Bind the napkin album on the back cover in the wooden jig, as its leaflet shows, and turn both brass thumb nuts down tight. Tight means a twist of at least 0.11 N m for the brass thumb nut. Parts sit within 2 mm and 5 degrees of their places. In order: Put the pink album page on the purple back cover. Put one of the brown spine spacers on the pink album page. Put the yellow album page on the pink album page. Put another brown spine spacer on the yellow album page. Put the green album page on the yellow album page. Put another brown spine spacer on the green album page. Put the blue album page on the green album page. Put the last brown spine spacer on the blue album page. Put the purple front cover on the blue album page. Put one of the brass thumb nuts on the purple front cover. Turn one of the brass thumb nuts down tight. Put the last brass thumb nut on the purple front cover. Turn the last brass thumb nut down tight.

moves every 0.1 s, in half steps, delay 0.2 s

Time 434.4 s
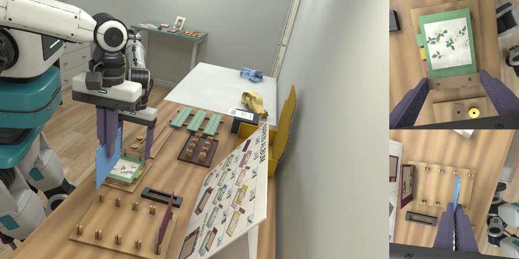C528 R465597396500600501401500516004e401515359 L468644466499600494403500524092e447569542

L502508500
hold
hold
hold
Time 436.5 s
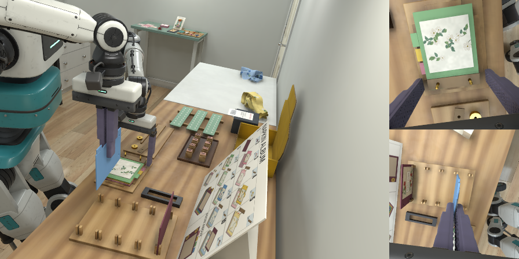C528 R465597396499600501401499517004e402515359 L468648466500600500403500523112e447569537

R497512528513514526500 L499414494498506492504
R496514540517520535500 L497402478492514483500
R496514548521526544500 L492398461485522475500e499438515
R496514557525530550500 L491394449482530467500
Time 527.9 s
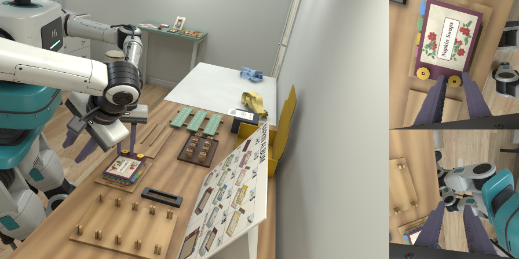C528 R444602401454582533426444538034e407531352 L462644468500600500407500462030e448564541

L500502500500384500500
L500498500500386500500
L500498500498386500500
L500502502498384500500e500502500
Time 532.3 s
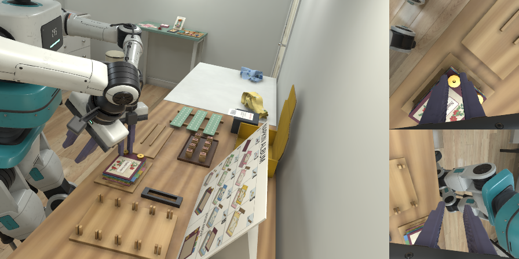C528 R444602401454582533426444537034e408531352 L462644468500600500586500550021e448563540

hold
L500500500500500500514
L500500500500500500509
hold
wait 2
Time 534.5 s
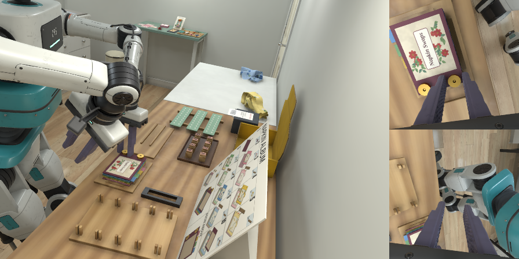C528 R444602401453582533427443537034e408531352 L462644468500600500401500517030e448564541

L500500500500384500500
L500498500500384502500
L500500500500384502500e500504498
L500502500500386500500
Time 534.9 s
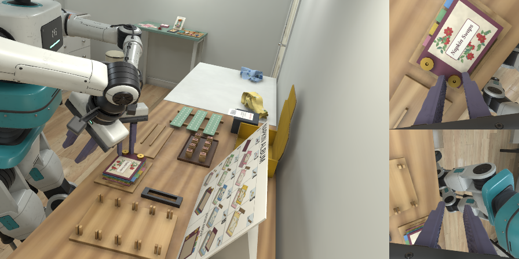C528 R444602401454582533426444537034e408531352 L462644468500600500425500434030e448564541

L498500500500386500500
L499500502500384500500e500500502
L500500500500384500500
L500498498500384500500
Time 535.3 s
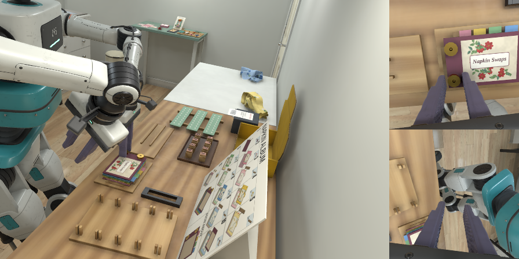C528 R444602401453582533426443537034e408531352 L462644468500600500504500400030e448565541

L500500500500384500500e499502504
L500500502500388500500
L502500501500398500500
L500500500500416500484
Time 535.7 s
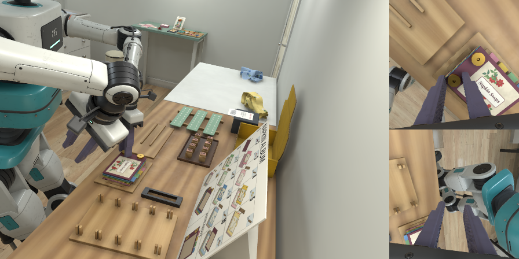C528 R444602401454582533426444538034e407531352 L462644468500600500580500439030e448566541

L500500500500452500500e500500500
hold
hold
L500500500500500498500
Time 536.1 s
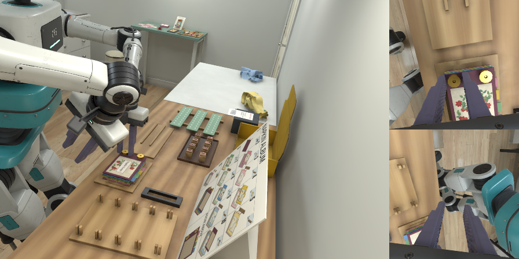C528 R444602401454582533426444537034e408531352 L462644468500600500597500475021e448566541

hold
L500500500500506500493
L500502500500534500500
L500502500500568500500
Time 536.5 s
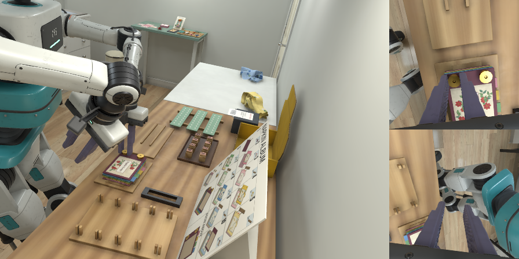C528 R444602401453582533426443537034e408531352 L462644468500600500596500474021e448566541

L500502500500592500500e500492502
L500502500500606500500
L498502500500612500500
L498502500500612500500
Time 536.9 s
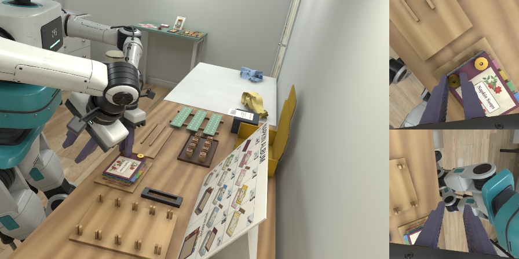C528 R444602401454582533426443537034e407531352 L462644468500600500560500420021e448565541

L498502500500612500500e500494500
L498502500500612500500
L498502500500612500500
L498502500500612500500e500494502
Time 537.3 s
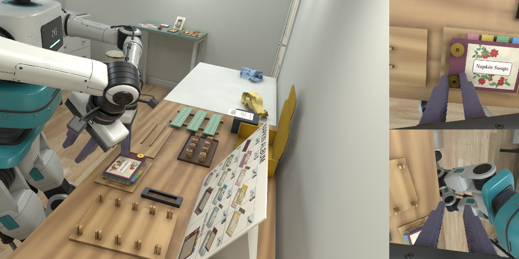C528 R444602401454582533426444537034e408531352 L462644468500600500479500402021e448565541

L498502500500612500500
L498502500502612500500
L499502502502612500500
L499502502500612500500e501496496
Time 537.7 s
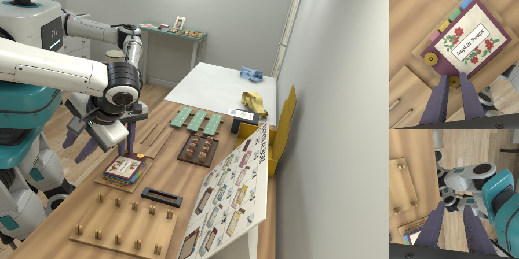C528 R444602401453582533427443537034e407531352 L462644468500600500412500453021e448564541

L499502502500612500500
L500502502502614500500
L500502502502614500500
L500502502500612500500e501494496
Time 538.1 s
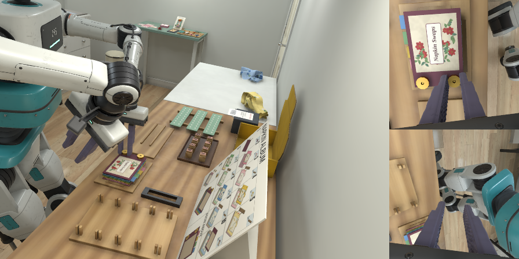C528 R444602401454582533426444537034e408531352 L462644468500600500407500537021e448564541

L500502502500612500500
L500502502500612500500
L502502500500614500500
L500502500500612500500e500498500
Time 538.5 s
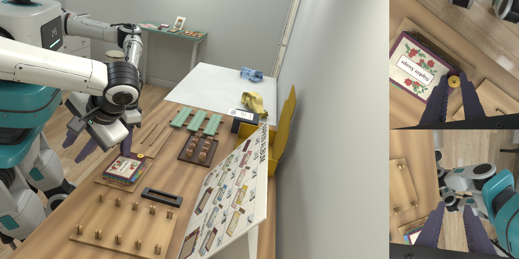C528 R444602401454582533426444537034e408531352 L462644468500600500466500594021e448563541

L500500500500598498500
L500500500500580498500
L500500500500556500500
L500500500500536500500
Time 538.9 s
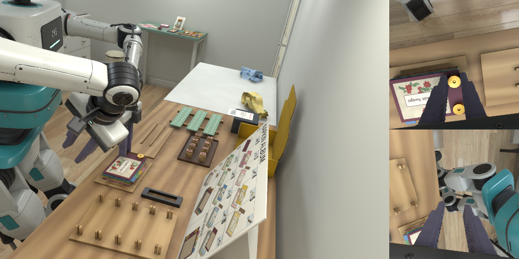C528 R444602401454582533426443537034e408531352 L462644468500600500539500592021e448563541

L500500500500522500500
hold
hold
L500500500500504500500
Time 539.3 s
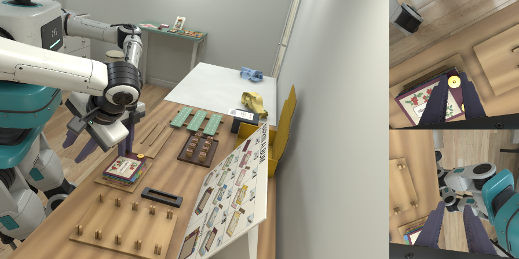C528 R444602401454582533426444537034e408531352 L462644468500600500554500584021e448563541

L502500500500510500500
L502500500500520500500e500492500
L500500500500526500500
L500500500500530500500
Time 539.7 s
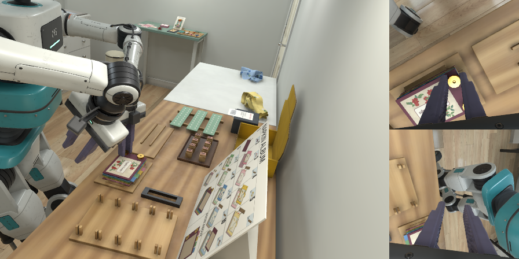C528 R444602401454582533426444538034e408531352 L462644468500600500560500580022e448563541

L500500500500530500500
L500500500500522500500
L500500500500512500500
L500500500500506500500
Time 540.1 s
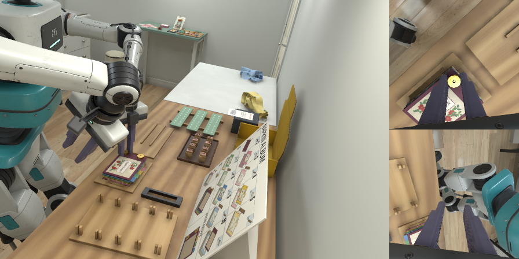C528 R444602401453582533426444537034e408531352 L462644468500600500575500566022e448563541

hold
hold
L500500500500500500514
L500500500500500500512
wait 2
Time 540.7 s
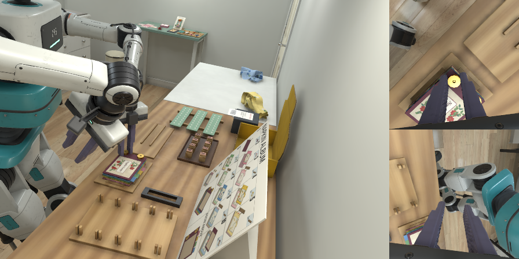C528 R444602401454582533426444537034e408531352 L462644468500600500576500564022e448563541

hold
hold
L500494500
L500484500
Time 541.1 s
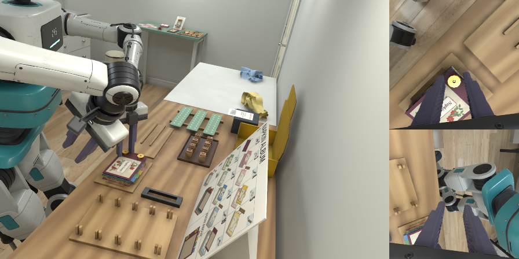C528 R444602401454582533426444537034e408531352 L462644468500600500577500564034e448563541

L502464500500500500526
L501442498
L500430500
L498426500e499458502
